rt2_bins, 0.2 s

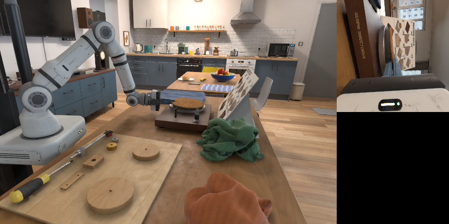R 624 303 82, 100 0 -5, 5 0 100, 3. Base. Camera 649 -790 401, -4 94 -33, 100 5 2

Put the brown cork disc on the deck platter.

0 128 128 129 128 135 128 213 128 128 128
